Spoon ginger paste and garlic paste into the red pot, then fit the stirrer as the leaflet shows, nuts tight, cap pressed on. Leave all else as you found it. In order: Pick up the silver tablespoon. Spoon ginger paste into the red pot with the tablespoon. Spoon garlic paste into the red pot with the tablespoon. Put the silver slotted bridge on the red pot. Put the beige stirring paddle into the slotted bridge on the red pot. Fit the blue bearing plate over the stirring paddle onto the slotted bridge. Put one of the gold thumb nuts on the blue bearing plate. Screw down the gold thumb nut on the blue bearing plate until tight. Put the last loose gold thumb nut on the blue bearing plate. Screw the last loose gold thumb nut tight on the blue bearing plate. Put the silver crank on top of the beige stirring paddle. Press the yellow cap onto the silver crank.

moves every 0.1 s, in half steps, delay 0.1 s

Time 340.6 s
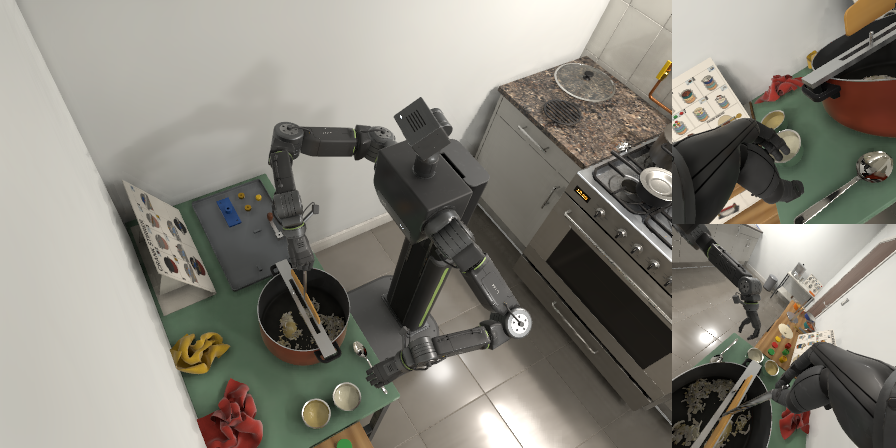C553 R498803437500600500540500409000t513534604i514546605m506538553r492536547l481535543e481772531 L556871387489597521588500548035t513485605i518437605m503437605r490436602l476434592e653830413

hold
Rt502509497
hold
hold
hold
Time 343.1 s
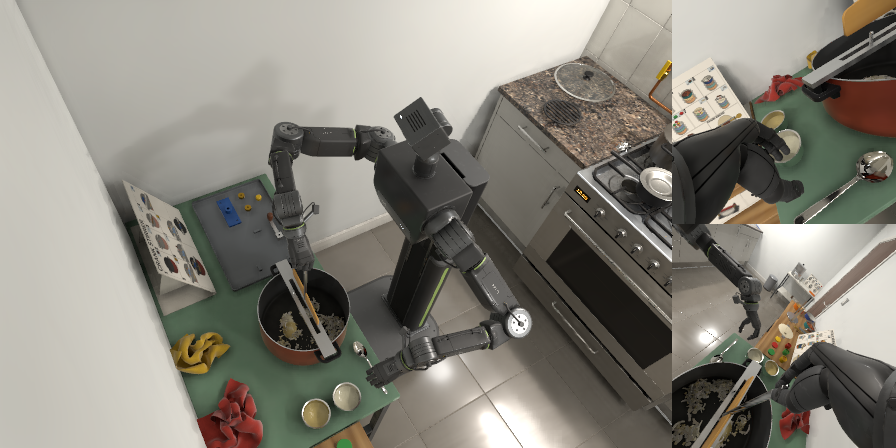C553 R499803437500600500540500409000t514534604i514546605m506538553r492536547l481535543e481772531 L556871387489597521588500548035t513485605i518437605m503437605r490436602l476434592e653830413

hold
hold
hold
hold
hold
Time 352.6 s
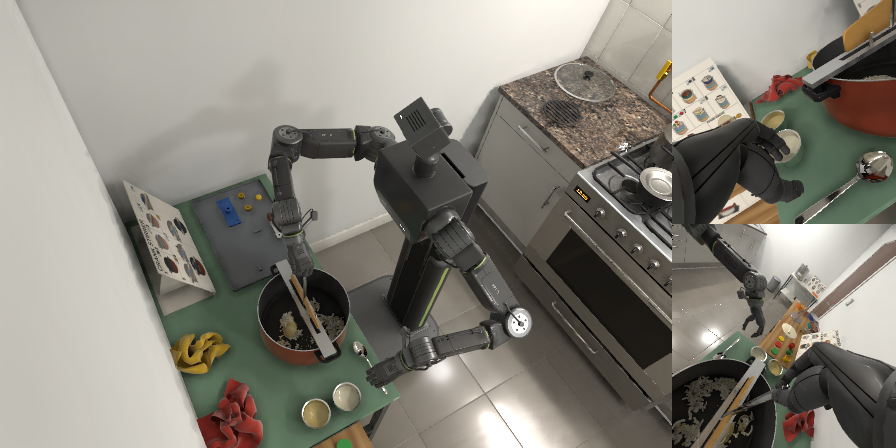C553 R498810437500600500543500410000t513534604i514546605m506538553r492536547l481535543e480774530 L556871387489597521588500548035t513485605i518437605m503437605r490436602l476434592e653830413

hold
hold
hold
hold
hold
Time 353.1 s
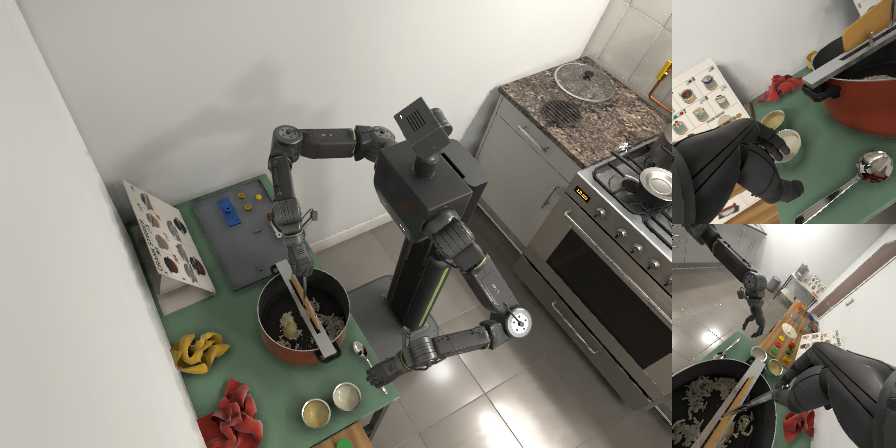C553 R498810437500600500543500410000t513534604i514546605m506538553r492536547l481535543e480774530 L556871387489597521588500548035t513485605i518437605m503437605r490436602l476434592e653830413

hold
Rt501509497i502489496
hold
hold
hold
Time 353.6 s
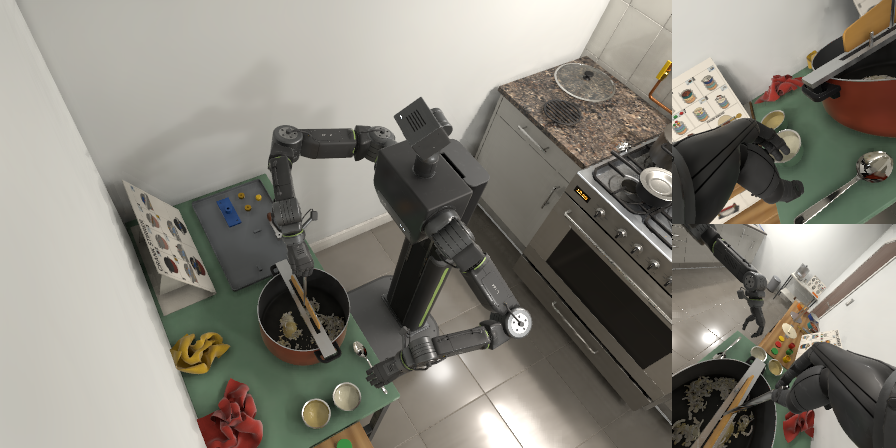C553 R498810437500600500543500410000t513534604i514545605m506538553r492536547l481535543e480774530 L556871387489597521588500548035t513485605i518437605m503437605r490436602l476434592e653830413

hold
hold
hold
hold
hold
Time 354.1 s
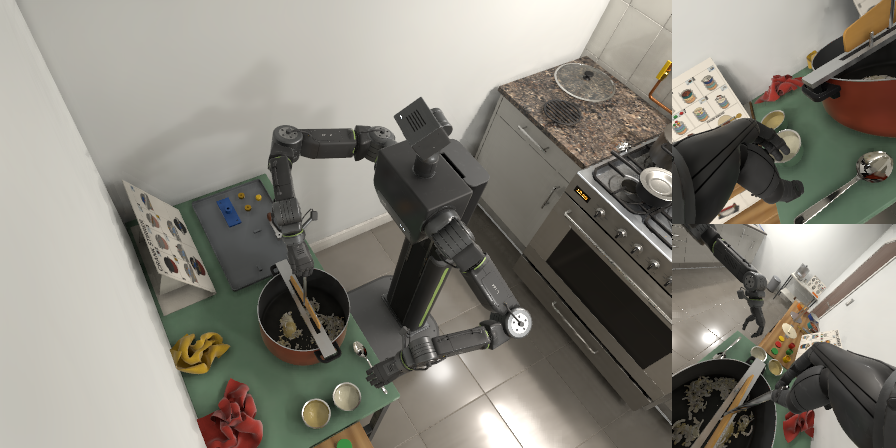C553 R498810437500600500543500410000t513533604i514545605m506538553r492536547l481535543e480774530 L556871387489597521588500548035t513485605i518437605m503437605r490436602l476434592e653830413

hold
hold
hold
hold
hold
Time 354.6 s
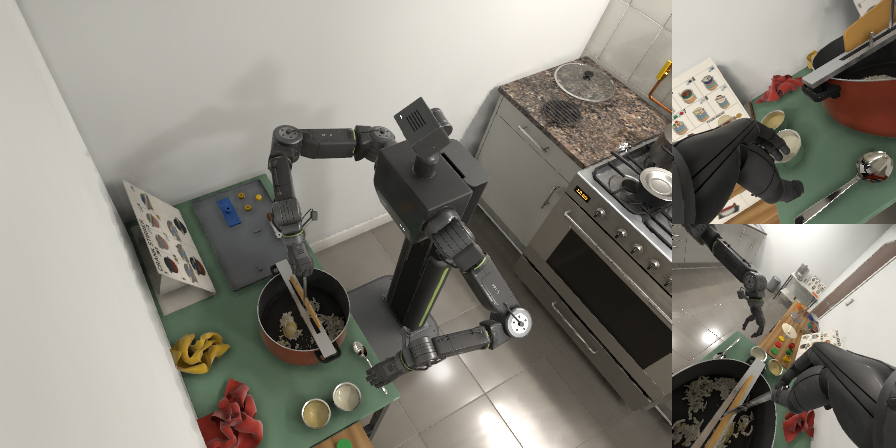C553 R498810437500600500543500410000t513533604i514545605m506538553r492536547l481535543e480774530 L556871387489597521588500548035t513485605i518437605m503437605r490436602l476434592e653830413

hold
hold
hold
hold
hold
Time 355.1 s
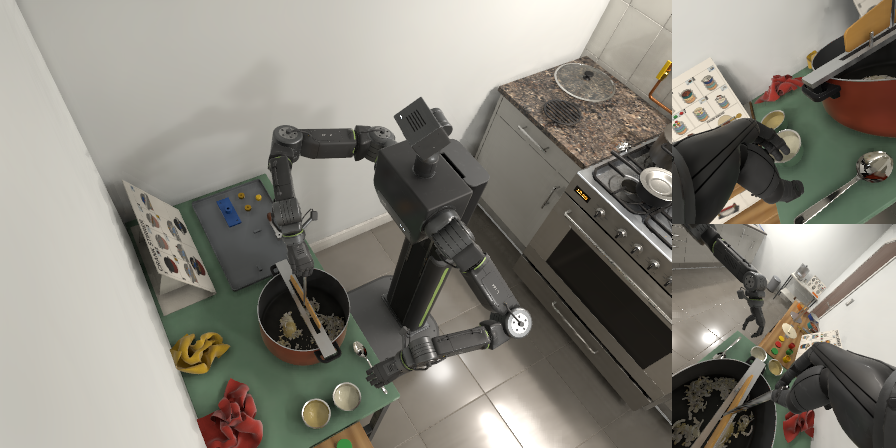C553 R498810437500600500543500410000t513533604i514545605m506538553r492536547l481535543e480774530 L556871387489597521588500548035t513485605i518437605m503437605r490436602l476434592e653830413

hold
hold
hold
hold
hold
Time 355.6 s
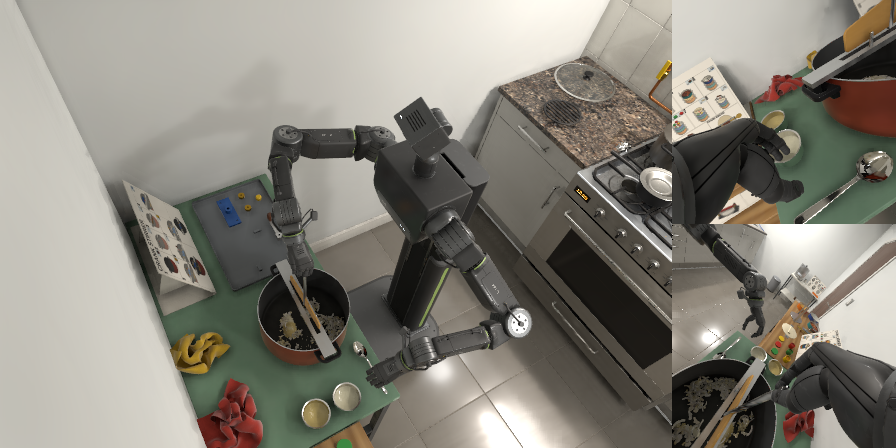C553 R498810437500600500543500410000t513533604i514545605m506538553r492536547l481535543e480774530 L556871387489597521588500548035t513485605i518437605m503437605r490436602l476434592e653830413

hold
Rt502511496i501491496
hold
hold
hold
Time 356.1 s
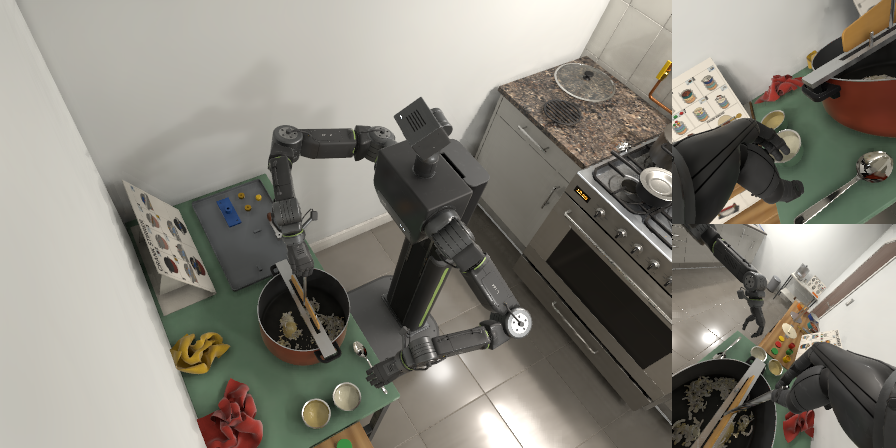C553 R498810437500600500543500410000t513534604i514545605m506538553r492536547l481535543e480774530 L556871387489597521588500548035t513485605i518437605m503437605r490436602l476434592e653830413

R502500503500502500500
R504502502
R504504502498504501500
R504506502
R502506503
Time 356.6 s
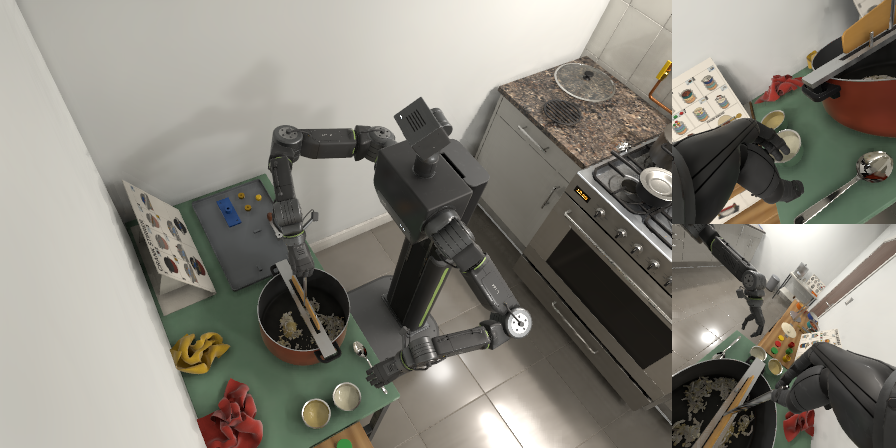C553 R499810436500600500541500409000t513534604i514545605m506538553r492536547l481535543e480775530 L556871387489597521588500548035t513485605i518437605m503437605r490436602l476434592e653830413

R502508503500502500500
R502508503
R501508502
R501510502
R499510503
